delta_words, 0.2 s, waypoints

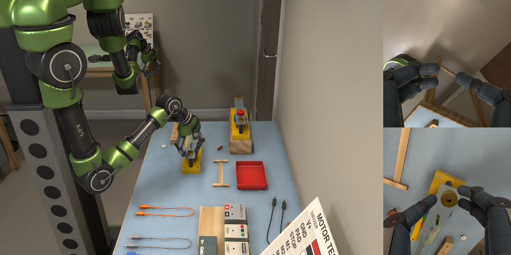R -43 754 1079, 0 100 0, -91 0 -42, 31, tips 0 -24 146, 12 24 146, -12 24 147. L -267 710 1789, 0 100 0, 89 0 46, 22, tips 0 20 130, 12 -19 130, -12 -19 131. Base. Camera 851, -3 51 86, 100 5 0

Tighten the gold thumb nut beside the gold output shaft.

R right 0 tipaway 0 open 1t500500500i500500500m500501499 L right 0 open 1t500500500i500500500m500500500 B500500500
